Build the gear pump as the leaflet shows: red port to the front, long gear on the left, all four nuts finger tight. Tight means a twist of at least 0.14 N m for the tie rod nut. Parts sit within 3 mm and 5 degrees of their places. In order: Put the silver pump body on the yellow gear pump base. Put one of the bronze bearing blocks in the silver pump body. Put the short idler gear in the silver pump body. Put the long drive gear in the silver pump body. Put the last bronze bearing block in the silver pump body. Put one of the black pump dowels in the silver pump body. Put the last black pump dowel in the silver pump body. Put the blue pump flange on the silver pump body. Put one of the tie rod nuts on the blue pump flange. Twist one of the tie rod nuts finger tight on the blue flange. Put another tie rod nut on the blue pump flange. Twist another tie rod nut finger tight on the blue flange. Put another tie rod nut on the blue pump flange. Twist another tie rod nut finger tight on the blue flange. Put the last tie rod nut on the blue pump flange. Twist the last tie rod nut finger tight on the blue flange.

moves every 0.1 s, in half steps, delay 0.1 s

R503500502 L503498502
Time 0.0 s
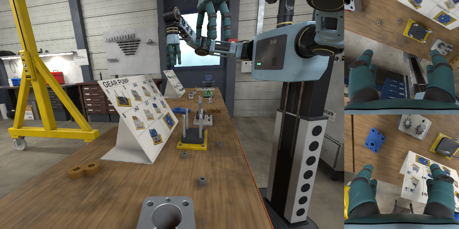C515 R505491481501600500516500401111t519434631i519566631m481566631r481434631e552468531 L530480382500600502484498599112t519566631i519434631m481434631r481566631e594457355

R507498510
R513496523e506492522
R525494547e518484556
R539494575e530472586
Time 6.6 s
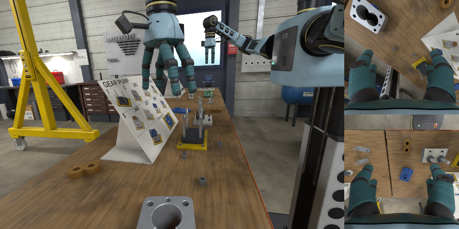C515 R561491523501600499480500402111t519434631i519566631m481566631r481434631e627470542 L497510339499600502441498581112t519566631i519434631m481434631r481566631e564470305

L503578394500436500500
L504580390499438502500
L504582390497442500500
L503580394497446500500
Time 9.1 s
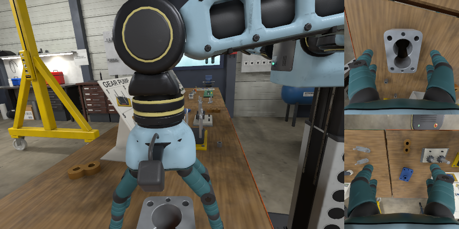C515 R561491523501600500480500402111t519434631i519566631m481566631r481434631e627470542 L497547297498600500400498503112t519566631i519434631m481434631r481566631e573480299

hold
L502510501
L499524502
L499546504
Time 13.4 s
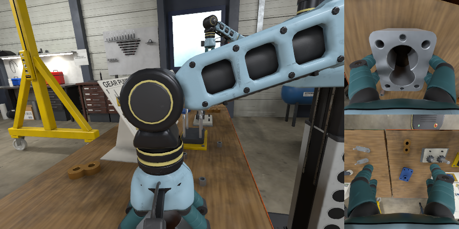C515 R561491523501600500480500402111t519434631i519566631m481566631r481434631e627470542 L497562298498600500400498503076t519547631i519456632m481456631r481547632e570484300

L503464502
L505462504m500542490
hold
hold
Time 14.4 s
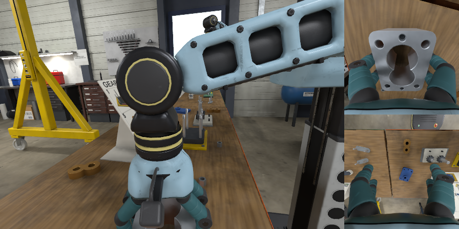C515 R561491523501600500480500402111t519434631i519566631m481566631r481434631e627470542 L496557298498600501400498503080t521549631i519453632m481453631r481549631e571483300

L506488505
hold
L505488504
hold
hold
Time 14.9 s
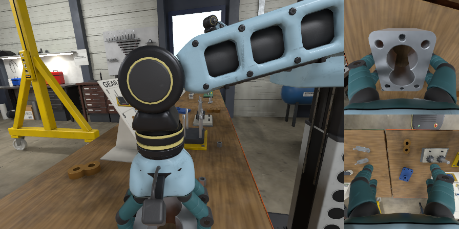C515 R561491523501600500480500402111t519434631i519566631m481566631r481434631e627470542 L497557298498600501400498503081t521549631i519452632m481453631r481550631e572482299

L505478514500502500500
L509466527
L515450559499504502500
L522442590499504502500e510484493
Re501494498 L527442613500504500500e505484496
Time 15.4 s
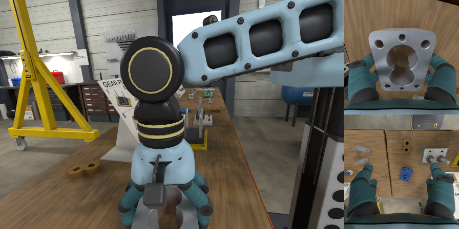C515 R561491523501600500480500402111t519434631i519566631m481566631r481434631e627470542 L497554301498600500400498504081t521549631i519452632m481453631r481550631e573482299

L529446623500504500500e497486500
L529450627501506498500e490488507
L529452627501506498500
L529454627501506498500
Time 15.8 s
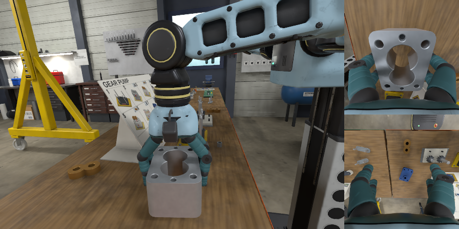C515 R561491523501600500480500402111t519434631i519566631m481566631r481434631e627470542 L501546321497600500400498506081t521549631i519452632m481453631r481550631e574480298

L530456626500506500500
L529456627500506500500
L529456627501506498500
L532454630501506498500
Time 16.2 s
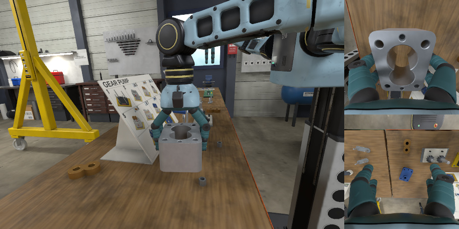C515 R561491523501600500480500402111t519434631i519566631m481566631r481434631e627469542 L505540341498600500400498509081t521549631i519452632m481452631r481550631e570478300

L533452631501506498500e447476543
L538452635502506501500e445472549
L539450633502506501500e443472555
Re494504501 L541452632500508500500e443472562
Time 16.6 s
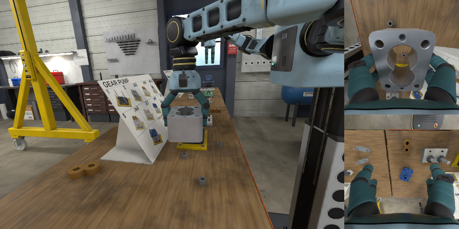C515 R561491523501600500480500402111t519434631i519566631m481566631r481434631e627470542 L510534363498600500401498512081t521549631i519452632m481453631r481550631e562474307

L537456626501508498500e443474568
L534456627e443474578
L530454629503504500500e445470589
L531456624502504501500e450470592
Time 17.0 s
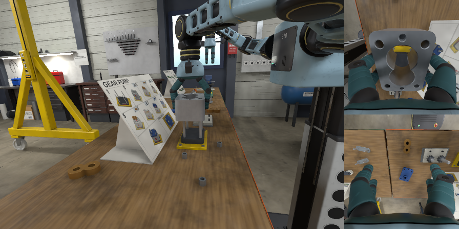C515 R561491523501600500480500402111t519434631i519566631m481566631r481434631e627470542 L516527385498600500401498516081t521549631i519452632m481452631r481550631e552470318

L531462614500506500500e459474587
L527472593e469482574
L521484571503504500500e478490559
L511500541503504500500e485500539
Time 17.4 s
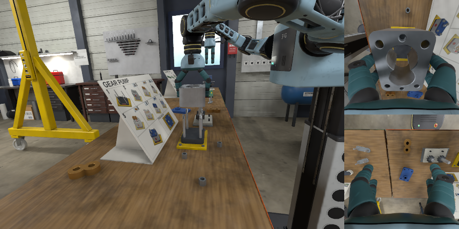C515 R561491524501600500480500402111t519434631i519566631m481566631r481434631e627470542 L520522404498600500402498519081t521549631i519452632m481453631r481550631e545466332

L504514518e491506521
L500520503e494510511
L500520500e496510505
L501512498e498506503
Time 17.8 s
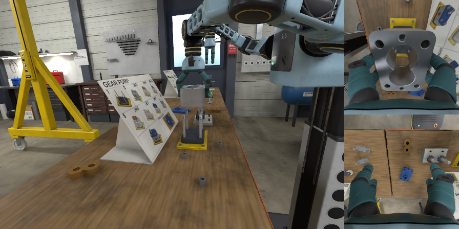C515 R561491524501600500480500402111t519434631i519566631m481566631r481434631e627470542 L521525410499600500402499520081t521549631i519452632m481453631r481550631e543467337

Le499502502
hold
hold
hold
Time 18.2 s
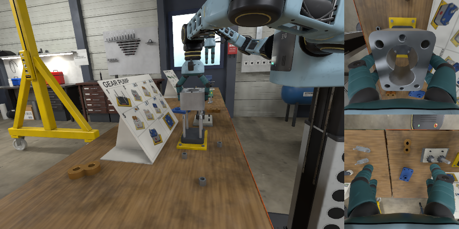C515 R561491523501600500480500402111t519434631i519566631m481566631r481434631e627470542 L521527410499600501402498521081t521549631i519452632m481453631r481550631e542467337

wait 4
L502492494
hold
hold
hold
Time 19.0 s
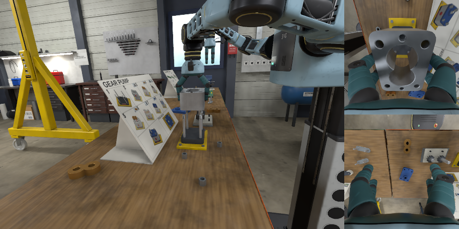C515 R561491523501600500480500402111t519434631i519566631m481566631r481434631e627470542 L521527410499600501402498521081t521549631i519452632m481453631r481550631e543468336

hold
L501496496
L499498494499502502500
hold
hold
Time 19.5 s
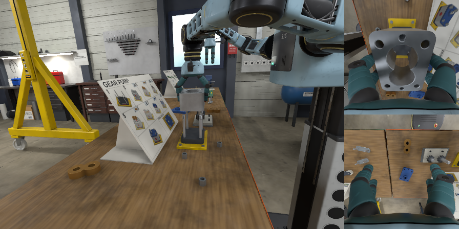C515 R561491523501600500480500402111t519434631i519566631m481566631r481434631e627470542 L520528409498600500402498521081t521549631i519452632m481453631r481550631e543468336

hold
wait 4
L505498496
L508506496
L508514496
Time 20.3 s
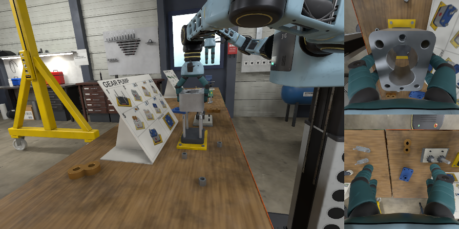C515 R561491523501600500480500402111t519434631i519566631m481566631r481434631e627470542 L520529409498600500402498521081t521549631i519452632m481453631r481550631e543468336

L508516496
L505516496
L502512497
L501506498
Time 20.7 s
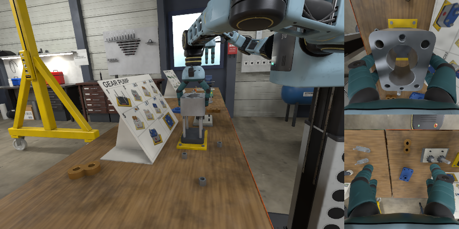C515 R561491523501600500480500402111t519434631i519566631m481566631r481434631e627470542 L521532409498600500402498521081t521550631i519452632m481453631r481550631e542470336

L502502497
hold
hold
hold
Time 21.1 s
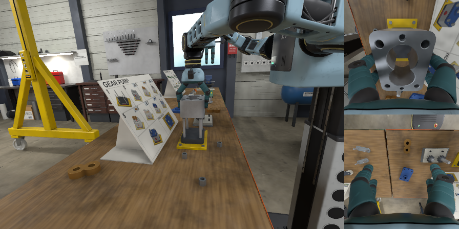C515 R561491524501600499480500402111t519434631i519566631m481566631r481434631e627470542 L521534409498600500402498522081t521550631i519452632m481453631r481550631e542470336

L504502498
L502516497
L502534497
L502544494
L502550494
